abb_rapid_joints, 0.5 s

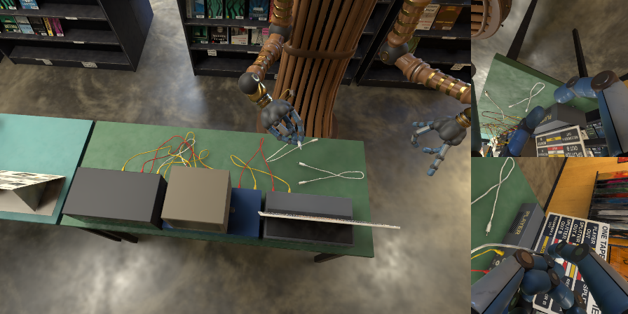R joints 19 -12 -3 122 57 -81 -13, 570 -132 1092, 54 72 -44, 78 -23 58, 0, tips 0 16 155, 10 0 179, 0 -24 111, -10 0 179. L joints 96 1 -59 110 30 -111 -127, 500 398 967, 22 -41 -89, 22 91 -36, 25, tips 0 22 163, 143 0 160, 0 -23 163, -146 0 158. Torso joints 587. Base. Camera 1102 -291 2061, -41 -7 -91, -10 99 -3
T_ROB_R: MoveAbsJ [18.9,-12.3,-2.8,122.0,57.4,-81.4,-13.4], vmax, fine, tool0;
T_ROB_R: g_MoveTo 0.0;
T_ROB_R: Set_thumb [0.0,16.1,155.5];
T_ROB_R: Set_index [10.3,-0.3,178.9];
T_ROB_R: Set_middle [-0.1,-23.8,111.2];
T_ROB_R: Set_ring [-9.9,-0.3,178.5];
T_ROB_L: MoveAbsJ [95.6,0.6,-58.6,109.5,30.0,-111.1,-126.6], vmax, fine, tool0;
T_ROB_L: g_MoveTo 25.3;
T_ROB_L: Set_thumb [0.0,22.3,162.7];
T_ROB_L: Set_index [143.0,0.2,160.2];
T_ROB_L: Set_middle [0.0,-22.5,162.7];
T_ROB_L: Set_ring [-145.7,0.2,157.5];
Set_torso [586.6];
Set_base [0.0,0.0,0.0];

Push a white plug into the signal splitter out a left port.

T_ROB_R: MoveAbsJ [19.1,-12.2,-2.5,121.7,57.9,-81.6,-13.7], vmax, fine, tool0;
T_ROB_R: Set_thumb [0.0,18.7,152.6];
T_ROB_R: Set_index [-4.5,-1.0,170.0];
T_ROB_R: Set_middle [-0.1,-25.7,113.1];
T_ROB_R: Set_ring [5.6,-0.1,168.7];
T_ROB_L: MoveAbsJ [95.5,0.2,-58.7,110.0,29.5,-111.2,-126.5], vmax, fine, tool0;
T_ROB_L: g_MoveTo 25.5;
T_ROB_L: Set_thumb [0.0,22.5,162.4];
T_ROB_L: Set_index [146.7,0.2,156.7];
T_ROB_L: Set_middle [0.0,-22.6,162.7];
T_ROB_L: Set_ring [-144.9,0.3,158.3];
Set_base [0.0,-25.4,0.0];
